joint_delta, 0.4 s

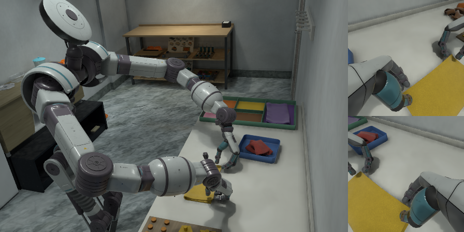R joints 80 46 -86 81 93 -51 27, 719 -178 38, -45 36 -82, 89 25 -38, 21, tips 21 37 153, 30 78 154, 6 79 154. L joints 89 33 -99 74 102 -47 21, 739 60 40, -50 -28 -82, -84 39 38, 21, tips 21 -38 153, 30 -79 154, 6 -79 154. Torso joints 530. Base. Camera 842 -1306 1024, -21 87 -45, 98 20 -7

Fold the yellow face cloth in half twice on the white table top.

R511490496476515496484501t500500500i500501500m500500500 L500489510474509488483501t500501500i500499500m500499500 B500500500
